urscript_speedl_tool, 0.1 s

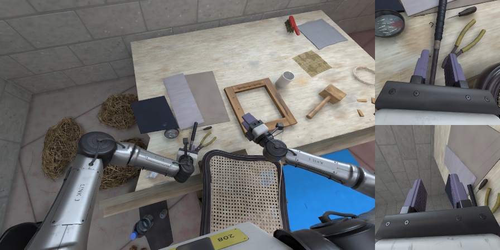R 277 579 267, -37 25 89, 30 94 -14, 45. L 11 723 165, 16 69 71, 98 0 -22, 31. Base. Camera 816, 0 92 39, 100 0 0

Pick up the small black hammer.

speedl(in_tool([0.000, 0.000, 0.000, 0.00, 0.00, 0.00]), a=5) # right
rq_move(134) # right
speedl(in_tool([-0.015, 0.004, 0.060, 0.00, 0.00, 0.00]), a=5) # left
rq_move(171) # left
set_base([0.000, 0.000, 0.00])
